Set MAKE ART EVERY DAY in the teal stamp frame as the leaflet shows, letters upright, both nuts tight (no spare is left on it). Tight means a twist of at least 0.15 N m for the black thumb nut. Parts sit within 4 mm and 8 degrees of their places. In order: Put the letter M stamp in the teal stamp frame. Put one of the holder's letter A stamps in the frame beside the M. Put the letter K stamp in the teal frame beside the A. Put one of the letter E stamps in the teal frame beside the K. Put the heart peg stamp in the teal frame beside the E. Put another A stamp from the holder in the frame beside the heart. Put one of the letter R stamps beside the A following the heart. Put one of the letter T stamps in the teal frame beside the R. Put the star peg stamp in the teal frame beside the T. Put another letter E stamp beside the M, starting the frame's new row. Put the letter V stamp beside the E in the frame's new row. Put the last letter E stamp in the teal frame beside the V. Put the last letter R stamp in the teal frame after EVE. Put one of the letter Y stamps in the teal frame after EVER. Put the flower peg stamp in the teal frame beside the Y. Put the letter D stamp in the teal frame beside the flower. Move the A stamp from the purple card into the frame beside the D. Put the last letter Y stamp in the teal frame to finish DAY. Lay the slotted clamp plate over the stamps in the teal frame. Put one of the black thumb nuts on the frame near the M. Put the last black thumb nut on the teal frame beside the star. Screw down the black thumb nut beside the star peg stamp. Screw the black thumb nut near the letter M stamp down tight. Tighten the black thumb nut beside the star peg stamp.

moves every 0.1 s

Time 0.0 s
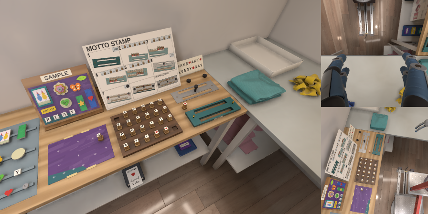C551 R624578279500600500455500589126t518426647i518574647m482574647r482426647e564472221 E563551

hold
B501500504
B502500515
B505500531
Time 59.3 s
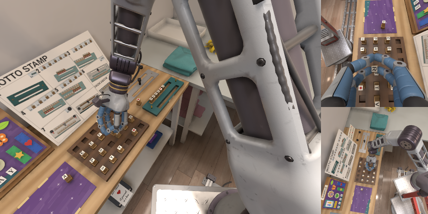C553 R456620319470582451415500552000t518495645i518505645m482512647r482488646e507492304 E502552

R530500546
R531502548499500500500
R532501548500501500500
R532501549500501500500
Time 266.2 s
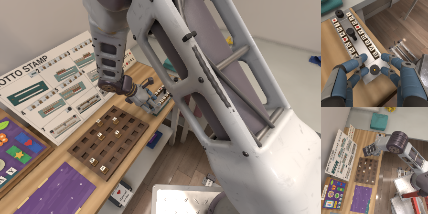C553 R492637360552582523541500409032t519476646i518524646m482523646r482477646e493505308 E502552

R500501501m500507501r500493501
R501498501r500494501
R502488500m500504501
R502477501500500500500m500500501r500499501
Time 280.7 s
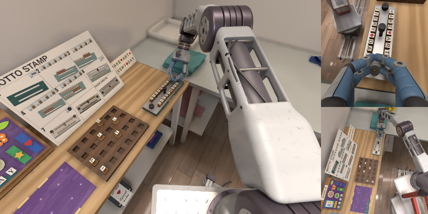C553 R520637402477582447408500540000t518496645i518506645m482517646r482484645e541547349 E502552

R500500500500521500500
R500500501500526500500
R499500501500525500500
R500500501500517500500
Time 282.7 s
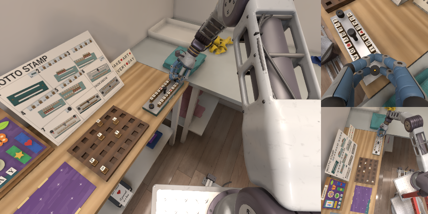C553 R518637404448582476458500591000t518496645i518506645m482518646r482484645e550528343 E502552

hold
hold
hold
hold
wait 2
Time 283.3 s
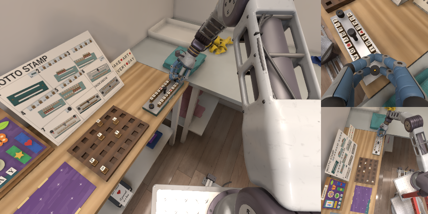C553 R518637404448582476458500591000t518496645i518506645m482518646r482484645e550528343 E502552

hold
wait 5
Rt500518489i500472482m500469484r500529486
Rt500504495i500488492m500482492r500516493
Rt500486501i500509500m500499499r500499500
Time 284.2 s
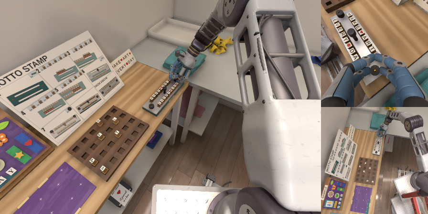C553 R518637404448582476458500591000t518495645i518506645m482518646r482484645e550528343 E502552

Rt500480502i500519502m500507501r500491502
Rm500508501r500491502
Ri500514502m500508501r500491502
Rm500507500
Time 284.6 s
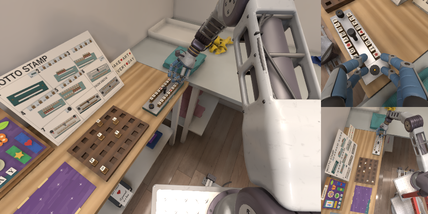C553 R518636404448582477459500591030t518476647i518523647m482524647r482476647e550528343 E502552

Rr500496500
R499501499500492501500
R500501499500474501500m500499500
R500501499500459500500m500497500
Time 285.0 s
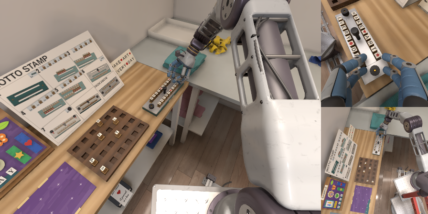C553 R518636404452582469445499583034t518475647i518525647m482528646r482473647e549532345 E502552

R501501499500453499500r500500501
R502501499500452499500r500501500
R502502499499452500500
R501502499499460500500r500501500
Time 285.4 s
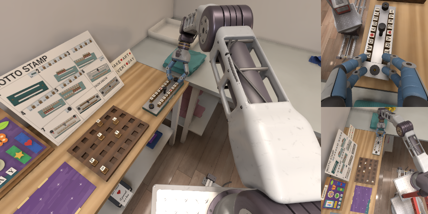C553 R520636402482582446405500531034t518475647i518525647m482525646r482474646e539549349 E502552

R500501500499478500500
Rr500501501
R500501500500499500500
hold
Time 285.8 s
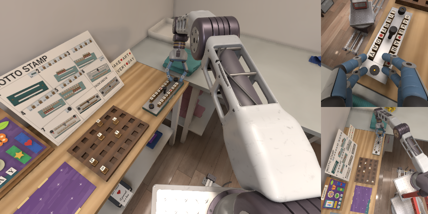C553 R521636402493582443401500512034t518475647i518525647m482525646r482475647e536554350 E502552

hold
R501501499r500501500
R501501498t500503500i500498500m500499501r500503500
Rt500506500i500494500m500495501r500506500
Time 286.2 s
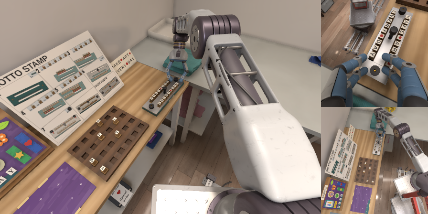C553 R521636402493582443401500512032t518477647i518524647m482525647r482476647e536553350 E502552

R500502499t500506500m500495500
Rt500506500i500494500m500494500r500506500
Rt500506500i500494500m500493500r500506500
Rt500506500i500494500m500494500r500506500
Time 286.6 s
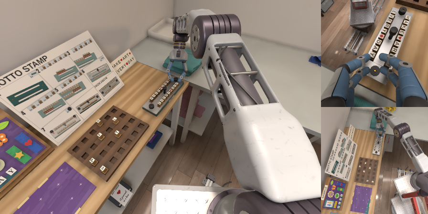C553 R521636402493582443401500512016t518485647i518517647m482520647r482482647e536553350 E502552

Rt500506500i500494500m500499500r500506500
Rt500506499i500494499m500499499r500501499
Rt500506500i500494500
Rt500506500i500495500
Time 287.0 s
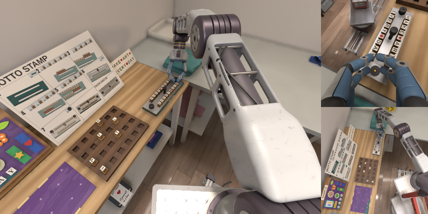C553 R521636402493582443401500512002t518492647i518510647m482520647r482482647e536553350 E502552

Rt500505500i500495500
R500502500i500494500m500499500
Rt500503498i500495497m500494498r500506498
Rt500511494i500484492m500483494r500517494
Rt500519489i500474484m500472487r500528487
Rt500523486i500468479m500466482r500534482
Rt500522486m500466482
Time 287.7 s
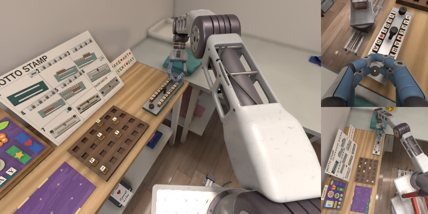C553 R521637402493582443401500512000t518497645i518507646m482518646r482484646e536553350 E502552

Rr500533482
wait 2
R500501500500501500500
R500501501500509500500
R499502501500518500500
R499502501500523500500
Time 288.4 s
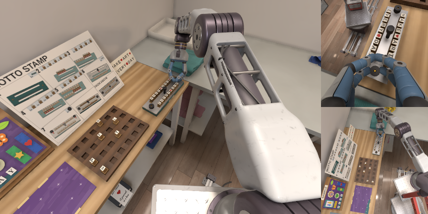C553 R520637402486582444403500524000t518497645i518507646m482518646r482484646e538551350 E502552

R499502501500523500500
R499502501500516500500
hold
hold
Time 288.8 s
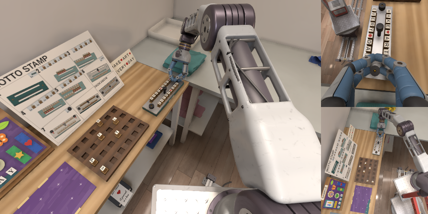C553 R520637402475582448410500544000t518497645i518507646m482518646r482484645e542546349 E502552

R500502500500510500500
R500502500500520500500
R500502501500525500500
R500502502500524500500
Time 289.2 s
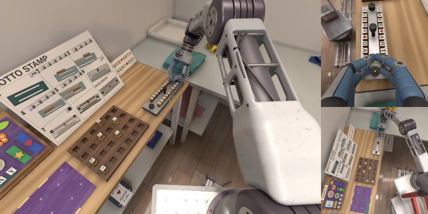C553 R519637403464582455421500562000t518497645i518507646m482518646r482484645e545541348 E502552

R500502501500516500500
hold
hold
Rm500467483r500532483
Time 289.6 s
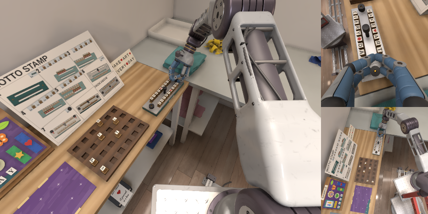C553 R519637403459582460430500571000t518497645i518507646m482518646r482484645e547537347 E502552

Rt500511492i500479487m500475489r500523489
Rt500493499i500501497m500493497r500506498
Rt500481501i500517500m500505500r500492501
Rt500482502i500519502m500507501r500490501
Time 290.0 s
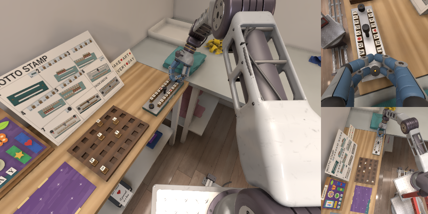C553 R519637403459582460430500571002t518490645i518508644m482519646r482483645e547537347 E502552

Rt500485502m500508501r500490501
Rm500507501r500490501
Rm500507501r500492501
R500500500r500493502
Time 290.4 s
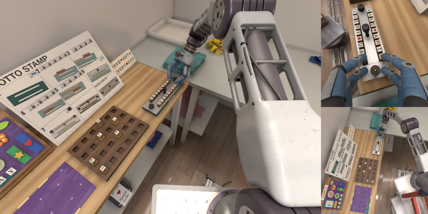C553 R519637403459582460430500572033t518475647i518524647m482524646r482475646e547537347 E502552

R501492500m500506502
R503480500
R507464499m500499500r500502500
R512454498m500496499r500504499
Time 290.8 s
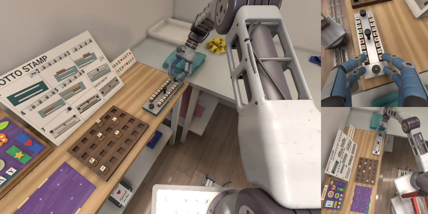C553 R520629403459582460431500572033t518475647i518524647m482529647r482470647e548532345 E502552

R513449497
R512452498r500503500
R509463498
R507476498r500501500
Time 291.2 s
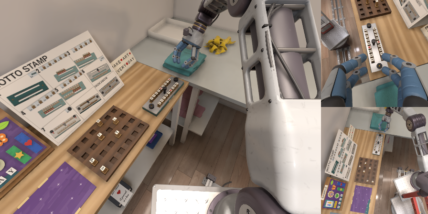C553 R525610402458582461431500572033t518475647i518524647m482525646r482474647e550521340 E502552

R503489498
R501496499
hold
hold
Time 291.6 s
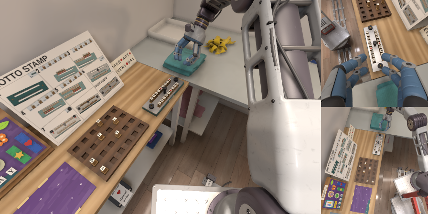C553 R526607401459582460431500572033t518475647i518524647m482525646r482475647e551519339 E502552

hold
hold
hold
hold
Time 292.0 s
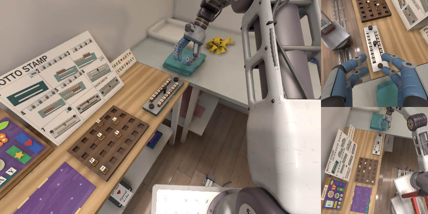C553 R526607401459582460431500572033t518475647i518524647m482525646r482475647e551520339 E502552

hold
hold
hold
hold
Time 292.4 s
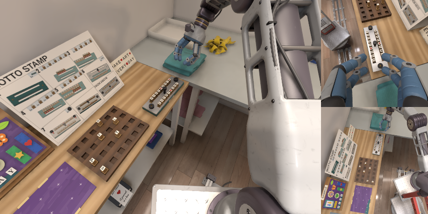C553 R526607401459582460431500572033t518475647i518524647m482525646r482475647e551520339 E502552

done
